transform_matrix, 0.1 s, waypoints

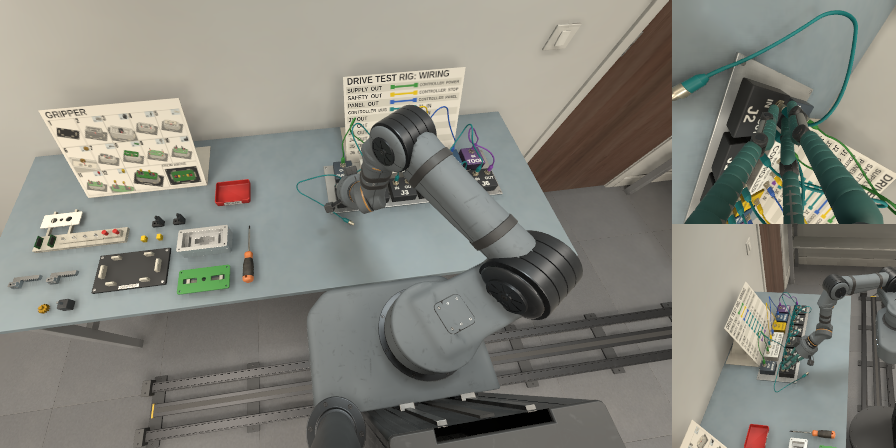R 581 56 72, 64 12 -76, 21 92 32, 17. Base. Head -8 62. Camera 3 159 907, 47 -7 -88, -14 -99 0
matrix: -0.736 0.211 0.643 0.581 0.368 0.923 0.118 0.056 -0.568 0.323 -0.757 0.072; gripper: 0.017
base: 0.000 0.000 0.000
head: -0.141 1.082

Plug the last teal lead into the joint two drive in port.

matrix: -0.738 0.212 0.641 0.581 0.369 0.922 0.120 0.056 -0.566 0.325 -0.758 0.071; gripper: 0.000
head: -0.158 1.079
